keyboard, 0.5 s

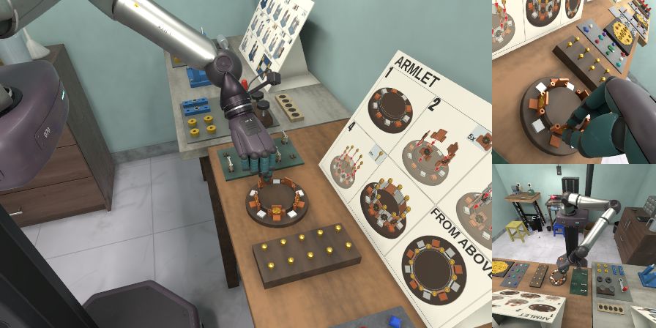R 7 477 530, 3 100 -6, 45 -7 -89, 0, tips 15 41 125, 16 55 126, 6 46 63, -10 42 56, -22 42 51. Base. Camera 525, -4 64 77, 100 7 0

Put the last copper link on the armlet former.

> d1 f9 s1
